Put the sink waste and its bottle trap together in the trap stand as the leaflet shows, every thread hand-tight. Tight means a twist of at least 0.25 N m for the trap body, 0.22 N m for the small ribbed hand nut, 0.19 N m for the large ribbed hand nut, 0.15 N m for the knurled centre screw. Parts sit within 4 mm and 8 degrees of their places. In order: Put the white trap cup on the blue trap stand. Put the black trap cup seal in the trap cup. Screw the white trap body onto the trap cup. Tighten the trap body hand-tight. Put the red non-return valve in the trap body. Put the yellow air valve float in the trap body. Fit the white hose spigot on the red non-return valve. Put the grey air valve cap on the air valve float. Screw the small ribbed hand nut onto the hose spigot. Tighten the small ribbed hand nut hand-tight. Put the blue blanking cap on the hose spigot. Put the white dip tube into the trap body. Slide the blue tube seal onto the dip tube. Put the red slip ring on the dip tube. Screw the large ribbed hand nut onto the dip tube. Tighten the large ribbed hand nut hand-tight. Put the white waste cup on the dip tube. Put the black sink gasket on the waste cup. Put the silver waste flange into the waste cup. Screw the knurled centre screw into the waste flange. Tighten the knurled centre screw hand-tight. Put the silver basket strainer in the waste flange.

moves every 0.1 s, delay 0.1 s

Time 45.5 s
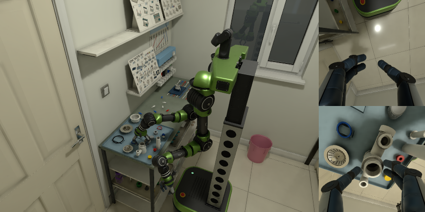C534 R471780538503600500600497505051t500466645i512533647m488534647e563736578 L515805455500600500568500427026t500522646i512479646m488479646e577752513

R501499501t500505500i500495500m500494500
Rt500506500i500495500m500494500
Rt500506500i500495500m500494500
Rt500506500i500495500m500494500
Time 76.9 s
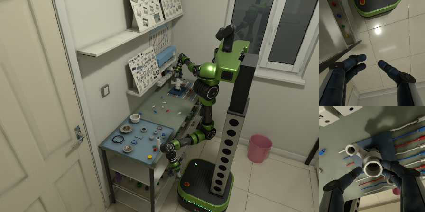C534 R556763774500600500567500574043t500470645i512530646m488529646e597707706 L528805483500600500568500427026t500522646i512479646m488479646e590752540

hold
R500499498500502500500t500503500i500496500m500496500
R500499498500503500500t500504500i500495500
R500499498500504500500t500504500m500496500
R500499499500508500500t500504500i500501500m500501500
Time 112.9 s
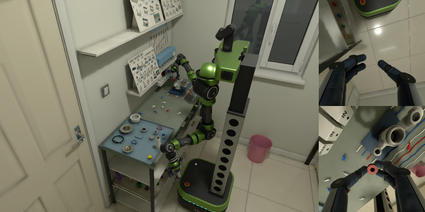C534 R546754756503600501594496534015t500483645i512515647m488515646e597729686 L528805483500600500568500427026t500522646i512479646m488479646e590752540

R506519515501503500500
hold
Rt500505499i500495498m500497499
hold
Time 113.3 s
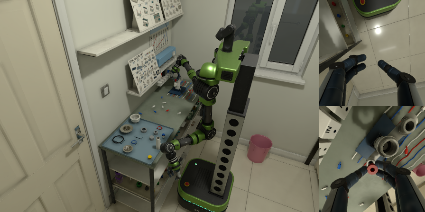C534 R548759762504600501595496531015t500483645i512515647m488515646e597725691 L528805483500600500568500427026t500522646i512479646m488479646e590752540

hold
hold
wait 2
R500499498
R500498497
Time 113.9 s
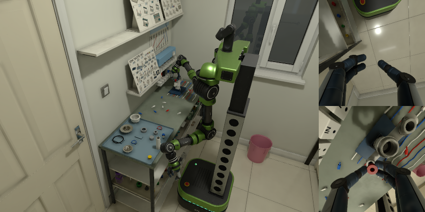C534 R548760762504600502595496531016t500482646i512515647m488515646e597726691 L528805483500600500568500427026t500522646i512479646m488479646e590752540

hold
hold
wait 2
R500500499
R500501498500500501500
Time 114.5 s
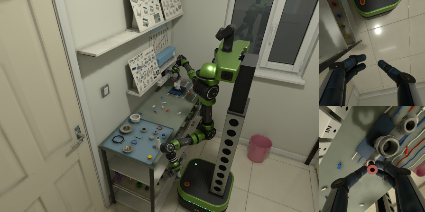C534 R548759762504600502595496531016t500482646i512515647m488515646e597726690 L528805483500600500568500427026t500522646i512479646m488479646e590752540

R500503498501500502500
R500504498
R500504498501500502500
R500505498
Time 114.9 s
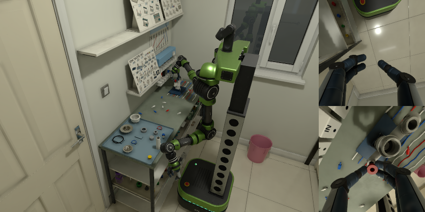C534 R548761761502600502595497531016t500482646i512515647m488515646e598727690 L528805483500600500568500427026t500522646i512479646m488479646e590752540

R501506498
R501506498
R501506499
R500506499
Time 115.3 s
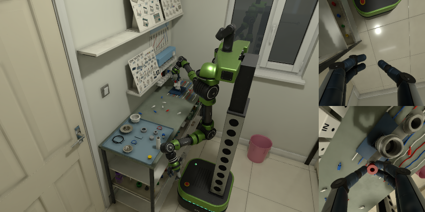C534 R548763761502600503595498531016t500482646i512515647m488515646e598728689 L528805483500600500568500427026t500522646i512479646m488479646e590752540

R500506499
R500506499
R501506499
R501506499
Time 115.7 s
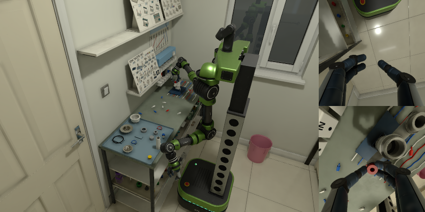C534 R548765761502600502595498531016t500482646i512515647m488515646e598728688 L528805483500600500568500427026t500522646i512479646m488479646e590752540

R501505499
hold
hold
hold
Rt500503499i500498500m500499500
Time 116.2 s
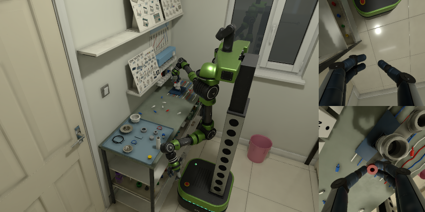C534 R548766761501600503595498531016t500482646i512515647m488515646e599728688 L528805483500600500568500427026t500522646i512479646m488479646e590752540

Rt500501500i500500501m500499500
Rt500498500i500502500m500502500
Rt500497500i500503500m500503500
Rt500496500i500504499m500504500
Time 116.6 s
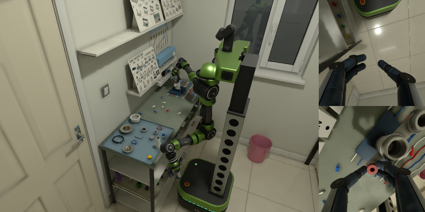C534 R548766761501600503595498531018t500481646i512516647m488516646e599728688 L528805483500600500568500427026t500522646i512479646m488479646e590752540

Rt500496500m500504500
Rm500503500
Rt500499500i500503500
R500494499i500502500
R500485499499500501500
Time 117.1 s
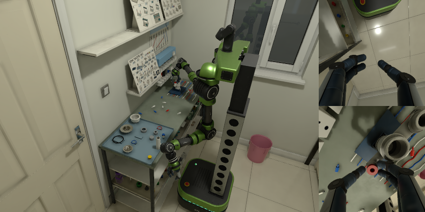C534 R548767761502600502595498531026t500477646i512520647m488520646e599728688 L528805483500600500568500427026t500522646i512479646m488479646e590752540

R500475499498500501500
R501470499m500501501
R501473499498500501500
R501482499
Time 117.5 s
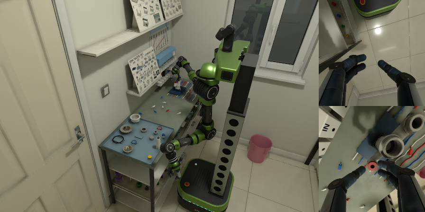C534 R548761761501600501595499531027t500477646i512521647m488521646e598727690 L528805483500600500568500427026t500522646i512479646m488479646e590752540

hold
hold
hold
hold
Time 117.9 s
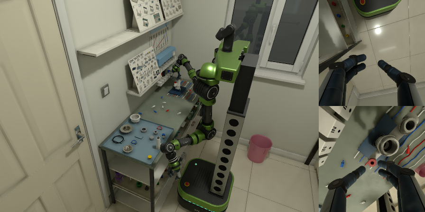C534 R548757761500600500595500531028t500477646i512521647m488522647e598726691 L528805483500600500568500427026t500522646i512479646m488479646e590752540

R500490496t500497500i500504500m500503500
R499481490500499500500t500495500i500505500m500505500
R495478470500498500500
R492483447500496500500
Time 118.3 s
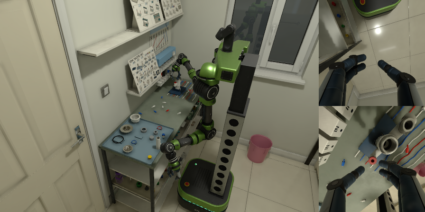C534 R548754760500600500595500531034t500474646i512525647m488525647e598725691 L528805483500600500568500427026t500522646i512479646m488479646e590752540

R489491427500494500500
R487498416501493501500
R486503410504492504500
R486505408508491507500
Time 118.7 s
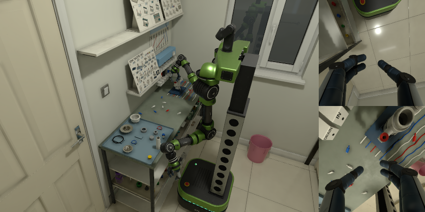C534 R544751739499600501593500537037t500472646i512526647m488527647e598734680 L528805483500600500568499427026t500522646i512479646m488479646e590752540

R487506407508490508500
R487506407507488508500
R487506408504487506500
R487506408501486504500
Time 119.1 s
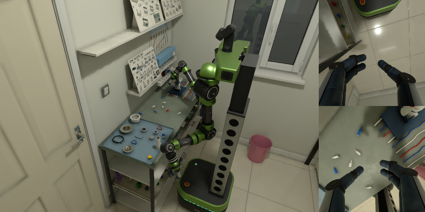C534 R539753710491599510588504547037t500472646i512526647m488527647e603746659 L528805483500600500568499427026t500522646i512479646m488479646e590752540

R486506409499485502500
R486507409498483501500
R485507410497482497500
R485507410495481492500
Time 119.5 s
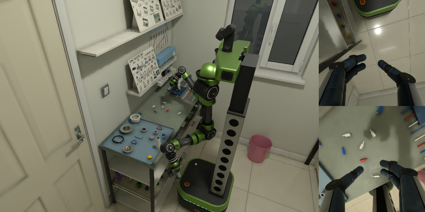C534 R534755682487599508579505561037t500472646i512526647m488527647e608751644 L528805483500600500568499427026t500522646i512479646m488479646e590752540

R485506410494481489500
R484506409495480488500
R485506409496479491500
R485506409498479495500
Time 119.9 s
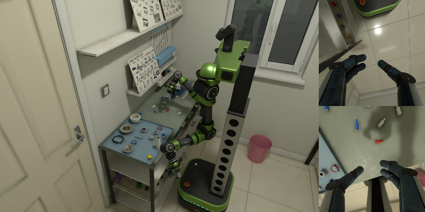C534 R529757653497600502565500576037t500472646i512526647m488527647e607751638 L528805483500600500568499427026t500522646i512479646m488479646e590752540

R486506409498480498500
R486506408499480499500
R486507408499481500500
R485507408499481500500
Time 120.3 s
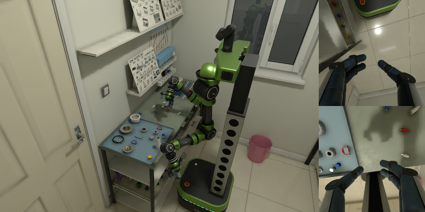C534 R524759625501600501547499588037t500472646i512526647m488527647e604751633 L528805483500600500568500427026t500522646i512479646m488479646e590752540

R485507409499482501500
R485506409499483501500
R486506409499485500500
R486506408498486500500
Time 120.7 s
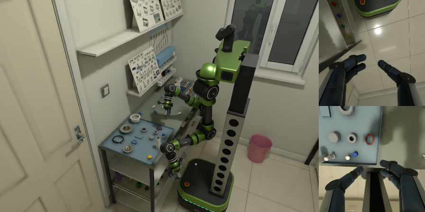C534 R519761597500600501529499596037t500472646i512526647m488527647e598749626 L528805483500600500568499427026t500522646i512479646m488479646e590752540

R485506408499487500500
R485506408499488501500
R485506408499489501500
R486506408499490501500
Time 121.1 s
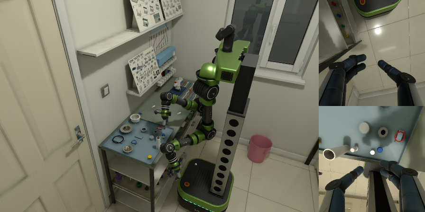C534 R514763568501600501515499599037t500472646i512526647m488527647e589745616 L528805483500600500568500427026t500522646i512479646m488479646e590752540

R486506408499492501500
R486506409499493501500
R486508411499494501500
R487512418499495501500
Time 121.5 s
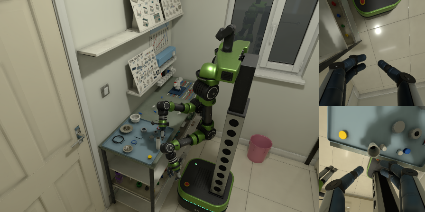C534 R509766540501600501507499600037t500472646i512526647m488527647e580737603 L528805483500600500568500427026t500522646i512479646m488479646e590752540

R491518439499496501500
R495521462
R498518482
hold
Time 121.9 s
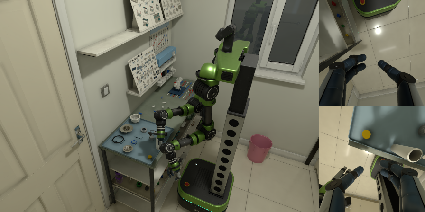C534 R506771521501600501502499600038t500472646i512526647m488527647e574728591 L528805483500600500568500427026t500522646i512479646m488479646e590752540

R501504498
hold
hold
hold
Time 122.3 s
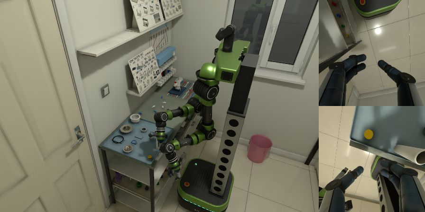C534 R506773520500600500502500600038t500472646i512526647m488527647e574728590 L528805483500600500568500427026t500522646i512479646m488479646e590751540

hold
hold
R501499502
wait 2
R502499501
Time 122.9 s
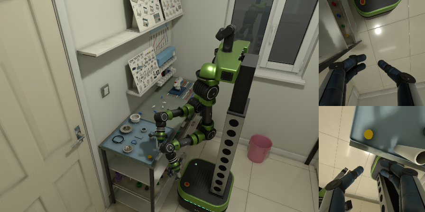C534 R506773520500600500502500600038t500472646i512526647m488527647e574728590 L528805483500600500568500427026t500522646i512479646m488479646e590752540

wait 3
B500501500
B500508500
B500520500
B500528499
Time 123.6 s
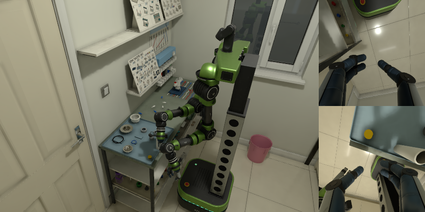C534 R506773520500600500502500600038t500472646i512526647m488527647e574728589 L528805482500600499568499427026t500522646i512479646m488479646e590752539

B500525499
B500514500
hold
hold
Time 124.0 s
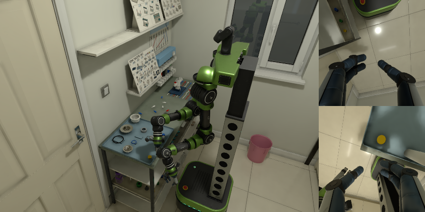C534 R500774509500600501502499600037t500472646i512526647m488527647e569728581 L522806472501600500568500426026t500522646i512479646m488479646e585752531

hold
hold
hold
hold
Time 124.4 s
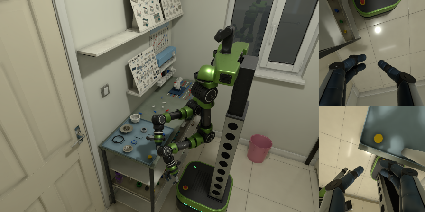C534 R501773512500600500502500600038t500472646i512526647m488527647e570728581 L524805475500600499568499426026t500522646i512479646m488479646e585751531

R501500500
hold
hold
hold
